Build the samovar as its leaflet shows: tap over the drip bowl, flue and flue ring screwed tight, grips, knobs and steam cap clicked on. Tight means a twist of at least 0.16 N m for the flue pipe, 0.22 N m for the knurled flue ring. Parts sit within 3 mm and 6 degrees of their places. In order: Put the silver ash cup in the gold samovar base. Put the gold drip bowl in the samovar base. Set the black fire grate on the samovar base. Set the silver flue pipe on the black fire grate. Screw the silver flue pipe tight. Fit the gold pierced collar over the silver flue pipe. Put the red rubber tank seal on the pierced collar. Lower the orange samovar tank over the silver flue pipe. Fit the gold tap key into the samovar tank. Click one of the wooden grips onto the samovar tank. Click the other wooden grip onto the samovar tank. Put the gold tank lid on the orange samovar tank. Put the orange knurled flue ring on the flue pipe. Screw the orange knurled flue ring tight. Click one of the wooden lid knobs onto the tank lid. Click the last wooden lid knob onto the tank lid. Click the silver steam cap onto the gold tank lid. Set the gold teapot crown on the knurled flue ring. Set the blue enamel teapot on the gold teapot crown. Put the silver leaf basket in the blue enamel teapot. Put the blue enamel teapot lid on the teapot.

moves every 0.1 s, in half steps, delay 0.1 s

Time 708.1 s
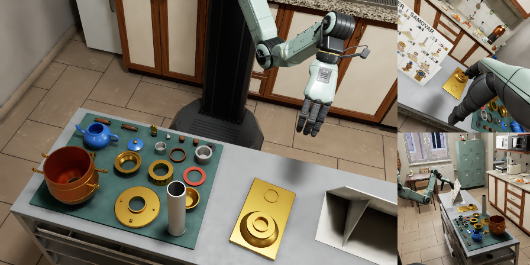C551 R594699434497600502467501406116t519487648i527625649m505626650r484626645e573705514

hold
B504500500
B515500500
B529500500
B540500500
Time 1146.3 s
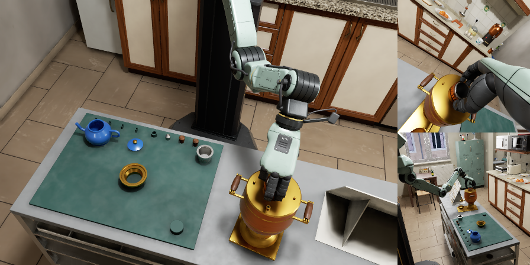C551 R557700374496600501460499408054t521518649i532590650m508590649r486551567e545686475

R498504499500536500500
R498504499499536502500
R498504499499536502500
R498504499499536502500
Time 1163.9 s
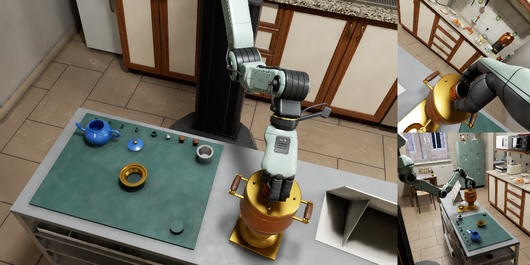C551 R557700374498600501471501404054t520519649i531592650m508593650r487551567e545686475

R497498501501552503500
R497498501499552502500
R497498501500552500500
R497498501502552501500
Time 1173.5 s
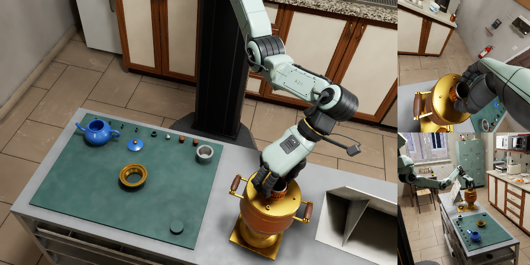C551 R558701374499600503408500462054t519519649i531591650m509592650r487552567e557666466

R499498502500512500500
hold
hold
Rt501509499i499495499m500495499
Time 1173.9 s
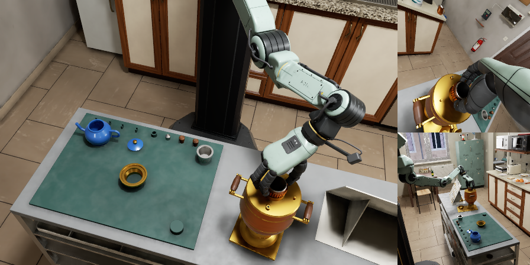C551 R558701374499600503405500470054t520519648i531591650m509592650r487552567e557664466

Rt500503500i500499500m500499500
Rt500499500i500501500m500501500
hold
Rt500499500i500501500m500501500
Ri500501500m500501500
Rt500497500i500503500m500503500
Rt500494500i499508500m500507500r500498504
Rt500493500i499509500m500508500r500499506
Rr500499506
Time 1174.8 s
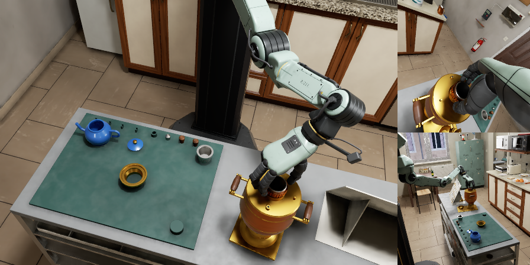C551 R558700374499600503405500470067t520513649i531598650m509598650r487551569e557664466

Rr500499506
Rr500498505
R500500500500498500500r500498505
R500500500500484500500
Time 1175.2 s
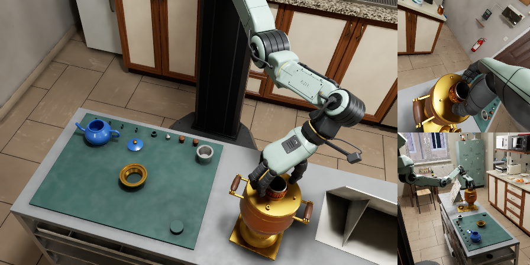C551 R558701374499600503405500469074t520509649i531602650m509602650r487549578e557664466

R499500502500468500500
R497500501500454500500
R497500501500444500500
R499502502500436500500
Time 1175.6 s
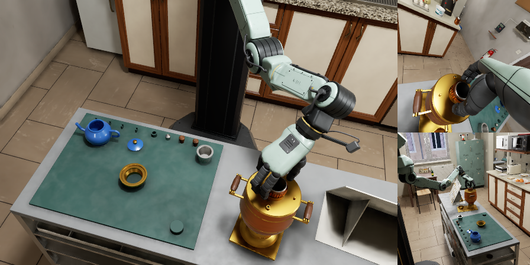C551 R558700374498600503417500444074t520509649i531602650m509602650r487548579e555672469

R502502501500430500500
R500500500500426500500
R498500499501424498500
R498500499501424498500
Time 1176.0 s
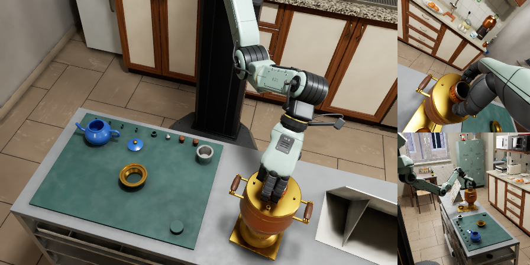C551 R557701375496600502459500409074t520509649i531602650m509602650r487548579e548684475

R497500501501424498500
R500500500501424498500
R500500500501424498500
R498500499501426498500
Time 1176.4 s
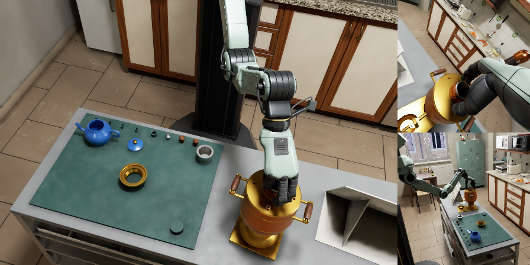C551 R556701374495600500516501401074t520509649i531602650m509602650r487548579e538688475

R498500499501426496500
R499500497501424496500
R499500497501424498500
R500498500501430498500
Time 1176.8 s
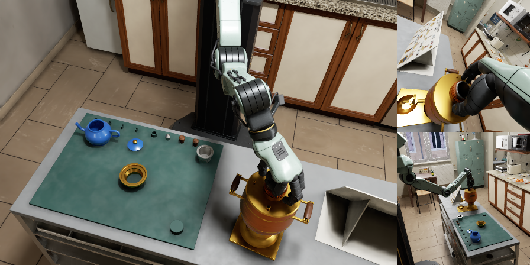C551 R555701373496600497568501427074t520509649i531602650m509602650r487548579e530682470

R501498503503436497500
R500498500503442499500
R498498499501452498500
R499500502501464498500
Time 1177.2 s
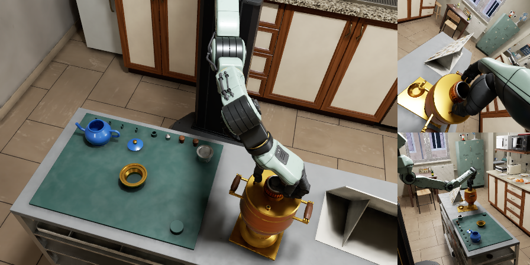C551 R555700373498600496594501467074t520509649i531602650m509602650r487548579e526667462

R499500502500482500500
hold
R500498500500500500500
Rt500502500i500498500m500498500
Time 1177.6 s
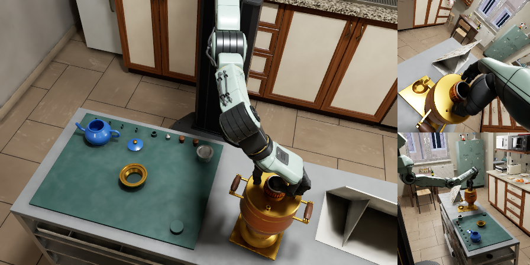C551 R555700373499600496598500478074t520509649i531602650m509602650r487548579e526660459

R500500500t500506500i500495500m500495500
Rm500495500
Rt500505500i500495500m500495500
Rt500504500i500495500m500494500
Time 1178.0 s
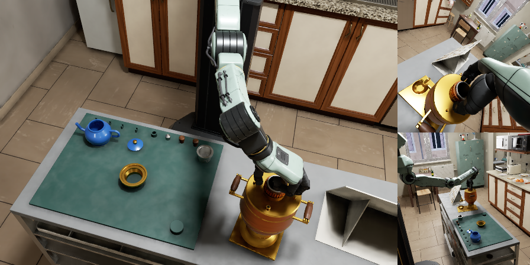C551 R555700373499600496598500478064t520515649i531597650m509597650r487548579e526660459

Rt500504500i500495500m500494500
Rt500504500i500495500m500494500
Rt500504500i501500500m500500499
Rt500501500i500499500m500498499
Rt500506500i500497500m500496499r500500498
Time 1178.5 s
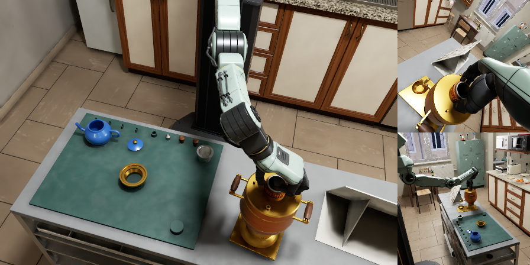C551 R555700373499600496598500478057t520518649i531594650m509594650r487548579e526660459

Rt500511499i499494500m499493499r500500496
Rt500512498i499493499m499492498
Rt501513498i499492499m500491498r500500496
R498500499500502500500r500500497
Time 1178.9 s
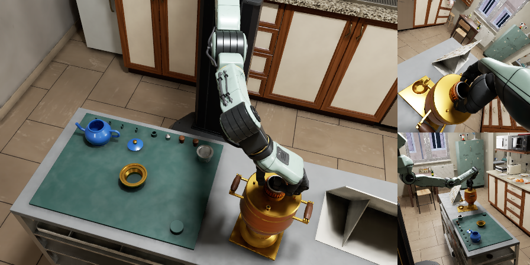C551 R555700373499600496598500479054t519519649i531593650m508592650r487548576e526660459

R498500499500510500500r500500497
R497500501500522500500r500501497
R497500501500536500500
R498500499500546500500r500501497
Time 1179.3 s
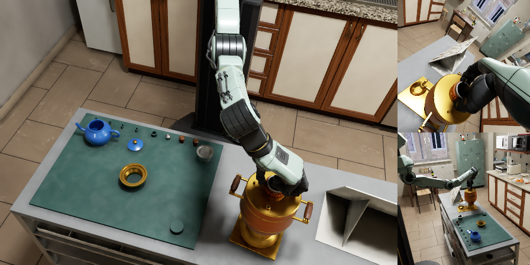C551 R555701373498600497594500467054t520520649i531592650m509592650r487549571e526664460

R497500501500552500500
R497500501500552500500r500501498
R499500502500552500500
R499500502500552500500r500502498
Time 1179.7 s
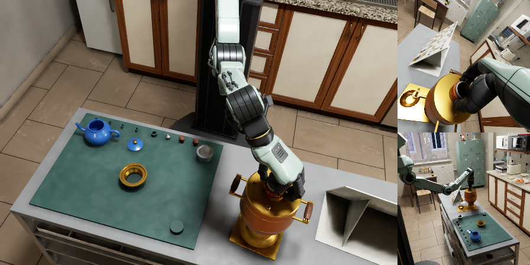C551 R555701373498600498574500433054t520520649i531592650m509592650r487550569e528677467

R499500502500552500500
R499500502499552502500
R499500502501552503500
R499502502502552501500
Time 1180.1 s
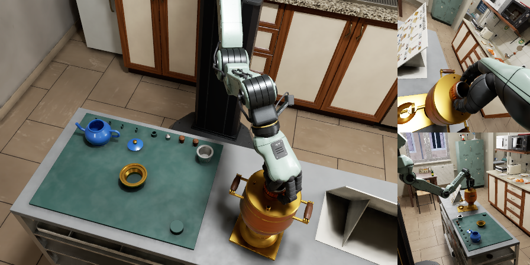C551 R556701374497600499537500407054t520520649i531593650m509592650r487552567e533686473

R499500502500552500500
R499500502499552502500
R499500502501550503500
R497500501501550503500
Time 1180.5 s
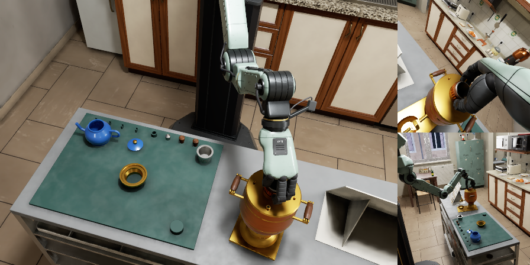C551 R556701374497600500497500400054t521520649i531593650m509592650r487552567e539688476

R498500499499552502500
R499500502500552500500
R499500502502552501500
R500500500501552503500
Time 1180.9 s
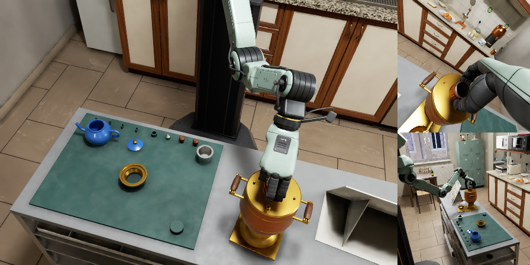C551 R557701374498600502458501409054t521519649i531592650m509592650r487552567e546685475

R499500502501552503500
R499500502500552500500t498513498m500493499
R499500502500552500500
R499500502502552501500
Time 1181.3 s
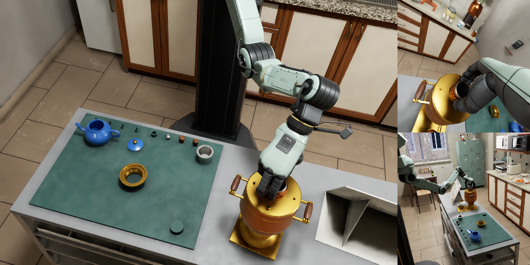C551 R557701374498600502429500430054t521519649i531592650m509592650r487552567e551681473

R497500501502552501500
R499500502500548500500
R499500502500538500500
R499500502502528501500
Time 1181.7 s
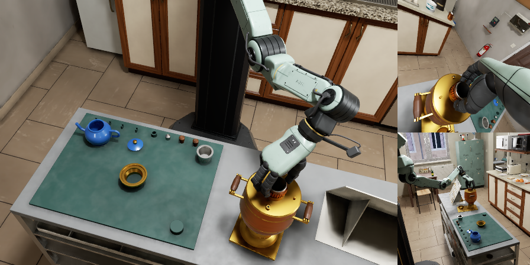C551 R558701374499600503408500461054t520519648i531592650m509591650r487552567e556669468

R499500502502514501500
hold
R499500502
hold
Rt500510499i499495499m500495499
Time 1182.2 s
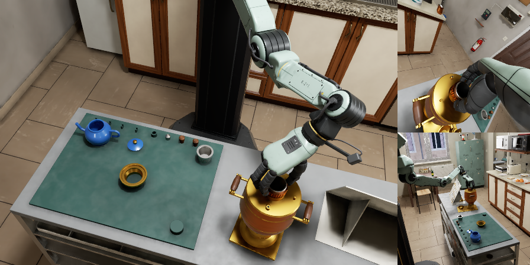C551 R558701374499600504405500470055t520518649i531592650m509592650r487552567e557663465

Rt500504500i500498500m500498500
Rt500499500i500501500m500501500
hold
Rt500499500i500501500m500501500
Ri500501500m500501500
Rt500497500i500503500m500503500
Rt500494500i500507500m500507500r500499504
Rt499492500i499509500m500509500r500497507
Rt499495500r500497508
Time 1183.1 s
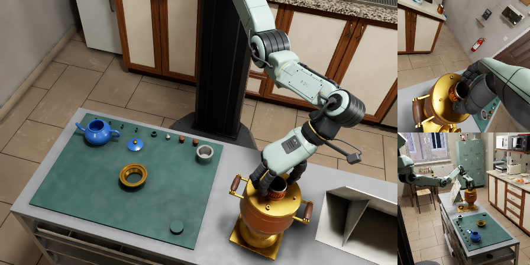C551 R558701374499600504405500470067t520513649i531598650m509598650r487551569e557663465

Ri500503500r500498507
Rm499501500r500500505
R500500500500498500500r500500504
R500500500500486500500
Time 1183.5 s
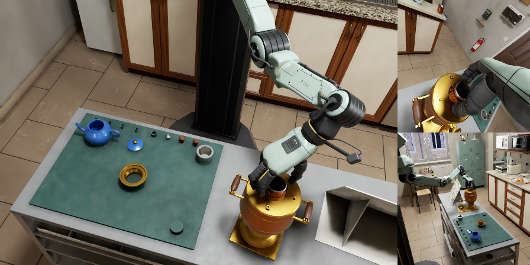C551 R558701374499600504405500470075t519509649i531603650m508603650r487549578e557664466

R500500500500470500500t500501500
R500500500500454500500
R498500499500442500500
R498502499498434499500
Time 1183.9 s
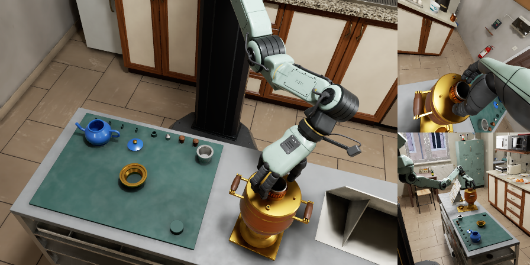C551 R558701374498600504414500450075t519509649i531603650m508603650r487548580e555672469

R500502500499428497500
R499500502501426498500
R497498501500426500500
R497500501500424500500
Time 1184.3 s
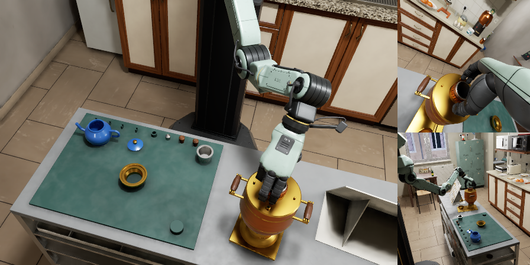C551 R557701374497600503452501412074t519510649i531603650m508603650r487548580e548684474

R500502500501424498500
R501500498501424498500
R501500498501424498500
R500500500501426496500
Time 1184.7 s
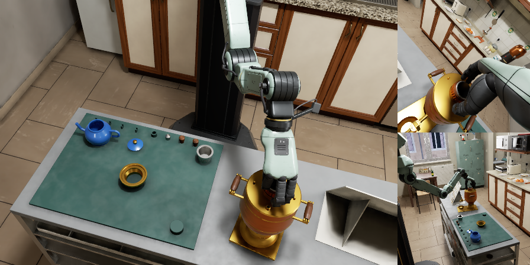C551 R556701374495600500509501400074t519510649i531603650m508603650r487548580e538688475

R500500500501426496500
R498498499501424496500
R498500499501424496500
R500498500501428498500
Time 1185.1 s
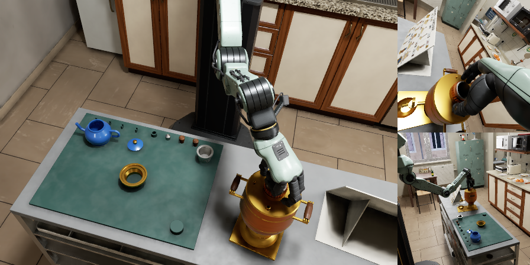C551 R556701374496600498562501422074t519510649i531603650m508603650r487548580e530682470

R500498500501436498500
R500498500501444498500
R499500502503454499500
R500500500503464499500
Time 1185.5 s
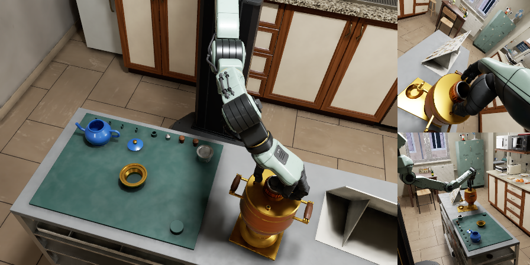C551 R555701373498600496593501462074t519510649i531603650m508603650r487548580e526668462

R500500500500480500500
hold
hold
Rt500502500i500499500m500498500
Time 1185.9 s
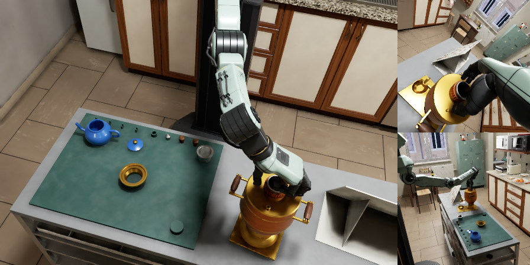C551 R555701373499600496598501479074t519510649i531603650m508603650r487548580e526660459

Rt500505500i500496500m500495500
Rt500505500
Rt500505500i500496500m500495500
Rt500504500i500495500m500495500
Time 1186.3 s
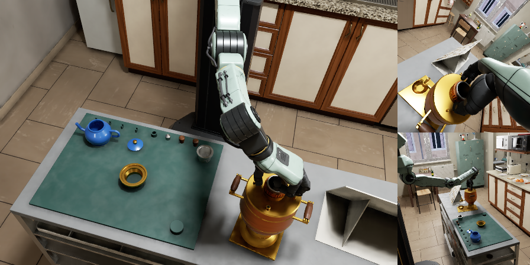C551 R555701373499600496598501478066t519514649i531599650m508598650r487548580e526660459

Rt500504500i500495500m500494500
Rt500504500i500495500m500494500
Rt500504500i500495500m500498500
Rt500499500i500494500m500500499
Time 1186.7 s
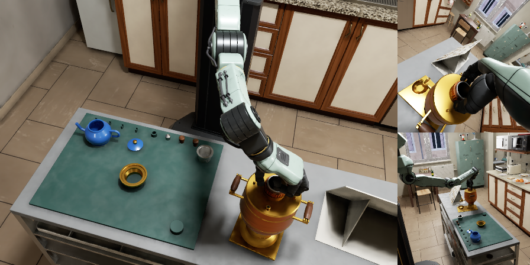C551 R555701373499600496598501478058t519517649i531594650m508593650r487548580e526660459

Rt500501500i500499500m500498499
Rt500505500i499498500m500495499r500500499
Rt501511499i499496499m500493499r500500496
Rt501514499i499494499m500493499
Rt501513498r500500496
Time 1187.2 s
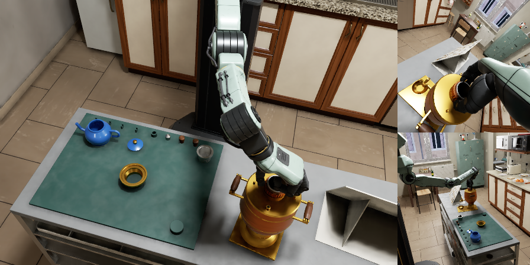C551 R555701373498600496598501478055t520518649i531592650m508592650r487548576e526660459

R500500500500510500500t501514498i499493499m500492498r500500497
R500500500500522500500r500500497
R499500502500536500500t500513498r500500497
R497500501500546500500r500501497
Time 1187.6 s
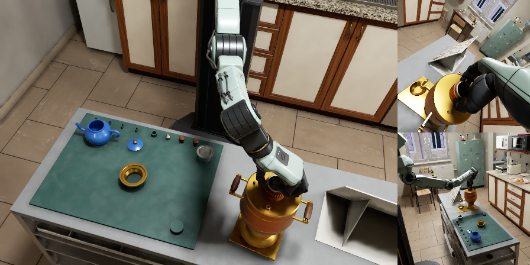C551 R555701373498600497594501467054t520519649i531592650m508592650r487548573e526664460

R498500499500552500500
R498500499500552500500r500501497
R498498499500552500500
R498498499500552500500
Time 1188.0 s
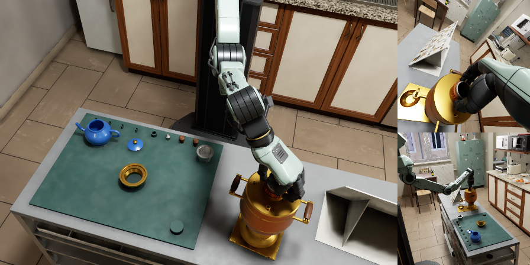C551 R556701373497600498574500433054t519519649i531592650m508592650r487550570e528677467

R497498501500552500500r500502498
R497498501499552502500
R497498501499552502500
R500498500500552500500
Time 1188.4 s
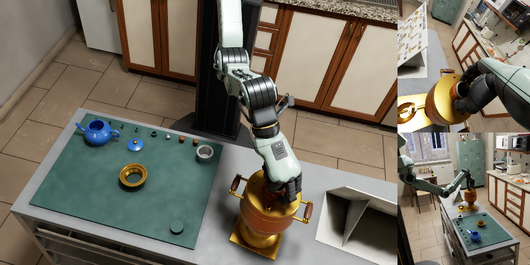C551 R556701374497600499537500407054t520519649i531592650m508592650r487552567e533686473

R500498500500552500500
R499498502499552502500
R499498502499552502500
R499498502499552502500
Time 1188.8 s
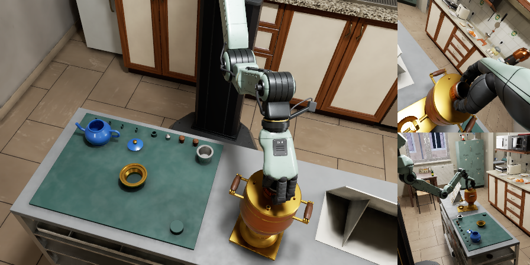C551 R556701374497600500502500400054t520519649i531592650m508592650r487552567e538688475

R499498502502552501500
R499498502502550501500
R501498503499550502500
R501498503499552502500
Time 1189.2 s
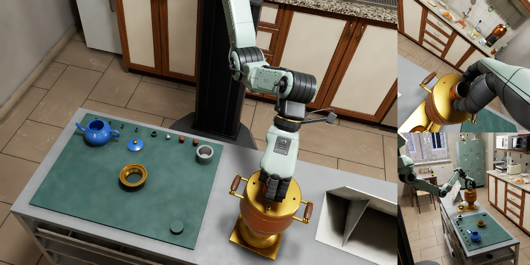C551 R557701374497600502458500409054t520519649i531592650m508592650r487552567e546686475

R501498503502552501500
R501498503502552501500
R499498502499552502500
R499498502499552502500
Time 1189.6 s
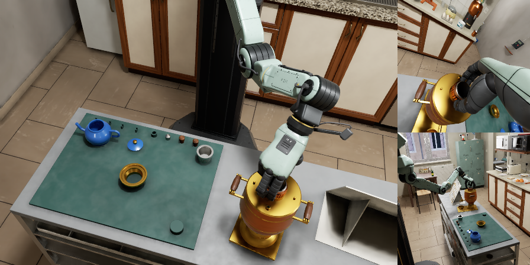C551 R557701374498600503429501430054t520519649i531592650m508592650r487552567e551680473

R499498502502552501500
R502498501502550501500
R502498501500538500500
R499496502500526500500
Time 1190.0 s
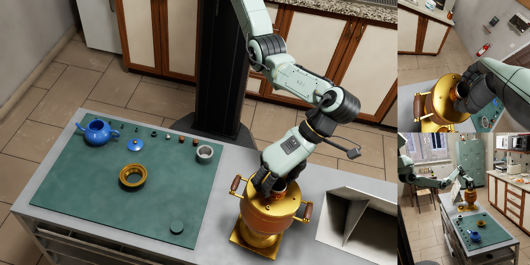C551 R558701374499600504408500462054t519519648i531592650m508592650r487552567e556669467

R499496502500514500500
hold
hold
hold
hold
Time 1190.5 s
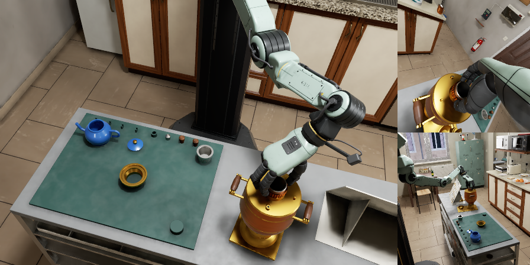C551 R558701374499600504405500470054t519519648i531592650m508592650r487552567e557663465

Rt500507500i500497500m500496500
Rt500499500i500499500m500499500
Ri500501500m500501500
hold
Rt500499500i500501500m500501500
Ri500501500m500501500
Rt500495500i500505500m500505500r500500501
Rt500493500i500509500m500508500r500498506
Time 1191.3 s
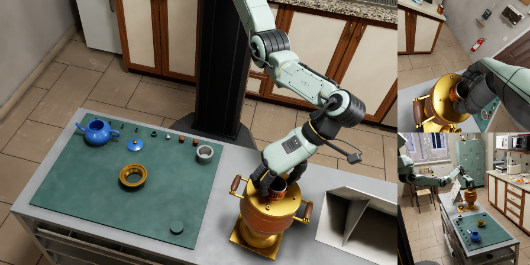C551 R558701374499600503405500470061t520515649i531595650m508595650r487552567e557663465

Rm500508500r500497508
Rr500497508
Rr500499506
Rr500500504
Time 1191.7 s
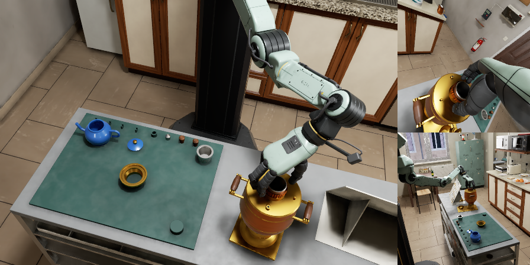C551 R558701374499600503405500470074t519510649i531602650m508603650r487548576e557663465

R500500500500492500500
R500502500500478500500
R500500500500462500500r500500501
R497500501500450500500
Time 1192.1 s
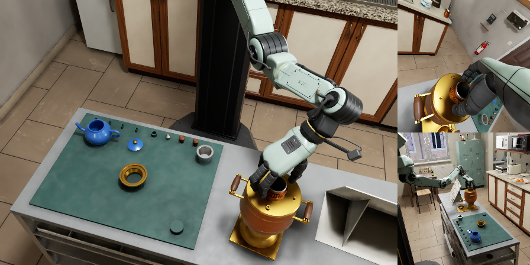C551 R558701374499600504411500455075t519509649i531603650m508603650r487549579e556670468

R497500501500442500500
R497502501500434500500
R500500500501426498500
R500500500501424498500
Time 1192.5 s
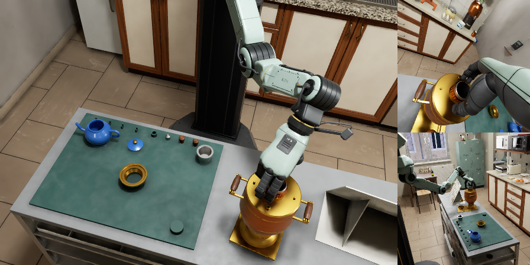C551 R557701374497600503438500421075t519509649i531603650m508603650r487549580e551680473

R500500500498424499500
R498502499499424497500
R497500501501424498500
R497500501501426498500
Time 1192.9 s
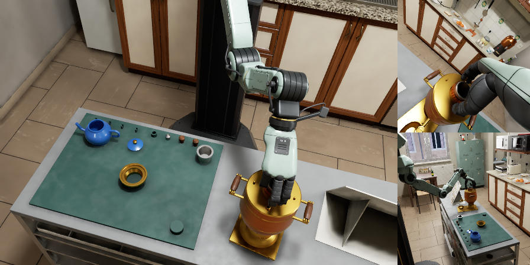C551 R556701374495600500500500400075t519509649i531603650m508603650r487549580e540688476

R500500500501426498500
R500500500501424498500
R500500500501424496500
R498500499501424496500
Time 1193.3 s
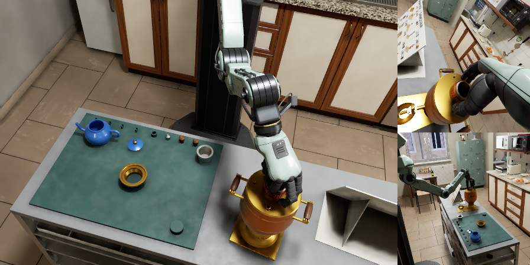C551 R556701374495600498549501413075t519509649i531603650m508603650r487549580e533686473

R498500499503426499500
R498500499503432499500
R500498500501438498500
R499498502501446498500
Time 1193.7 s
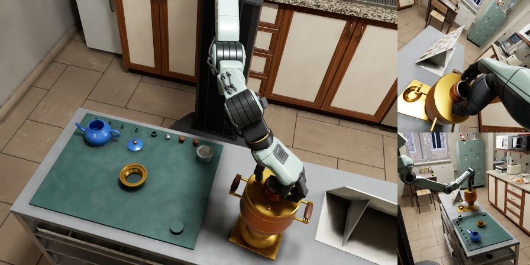C551 R555701373497600497587501451075t519509649i531603650m508603650r487549580e527674465

R499498502501458498500
R500498500501472498500
R500498500500486500500
hold
